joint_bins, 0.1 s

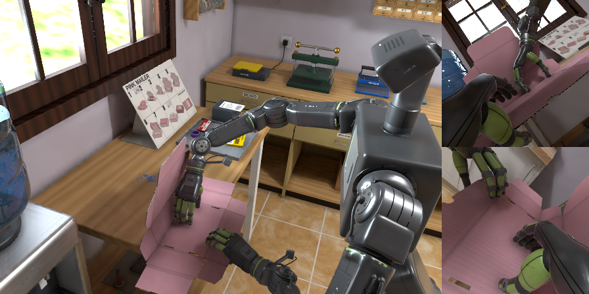R joints 75 21 -97 63 119 -52 -63, 530 -29 837, -2 2 -100, 0 100 2, 70, tips 15 4 124, 21 90 125, 4 90 125, -12 90 122, -27 91 109. L joints 19 45 -80 112 -76 -54 112, 402 74 824, 73 -30 -61, -57 23 -79, 70, tips 15 -5 124, 21 -89 126, 4 -90 125, -12 -90 122, -28 -91 108. Torso joints 437. Base. Camera 219 821 1644, 22 -83 -52, -96 -29 5

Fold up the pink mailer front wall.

128 128 128 128 128 128 128 191 128 128 128 128 128 128 128 128 128 128 128 128 128 128 128 128 129 128 131 129 128 125 186 128 128 128 128 128 128 128 128 128 128 128 128 128 128 128 128 128 128 128
